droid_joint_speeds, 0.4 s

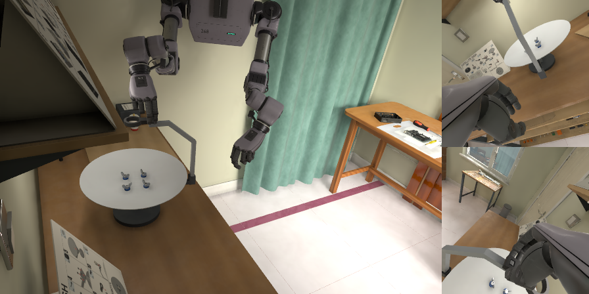R joints 53 -5 69 11 -85 -14, 715 -172 383, 1 8 -100, 93 36 4, 20, tips 15 28 125, 22 63 126, 5 64 126, -12 43 56, -28 40 50. L joints 37 -7 67 19 -77 -43, 648 139 204, 0 0 -100, -70 72 0, 23, tips 15 -28 124, 22 -66 125, 5 -65 125, -11 -40 66, -27 -38 60. Torso joints 630. Base. Camera 1672 52 857, -87 1 -50, -4 100 9

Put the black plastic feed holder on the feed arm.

[0.00, 0.00, 0.00, 0.00, 0.00, 0.00, 0.67, 0.000, -0.019, 0.000, 0.003, 0.020, 0.001, 0.000, 0.020, 0.001, 0.000, -0.005, 0.007, -0.001, -0.003, 0.008, 0.00, 0.00, 0.00, 0.00, 0.00, 0.00, 0.76, 0.000, 0.000, 0.000, 0.000, 0.000, 0.000, 0.000, 0.000, 0.000, 0.000, 0.000, 0.000, 0.000, 0.000, 0.000, 0.000, 0.000, 0.000, 0.000]
